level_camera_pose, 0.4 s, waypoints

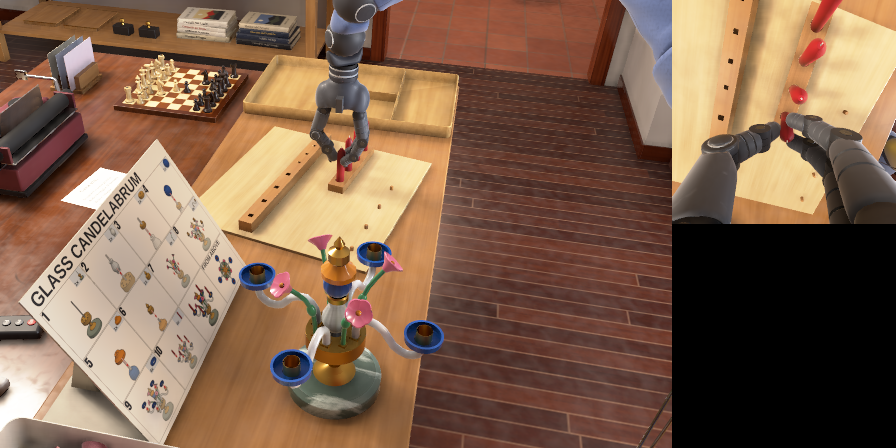R 31 766 1294, -1 100 0, 99 1 -15, 5, tips 0 -15 177, 15 12 178, -15 13 178. Base. Camera 861, 2 59 80, 100 -3 0
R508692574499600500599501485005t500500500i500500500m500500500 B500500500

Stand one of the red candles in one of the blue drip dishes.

R508688574499600500599501485001t500504498i500497499m500496498
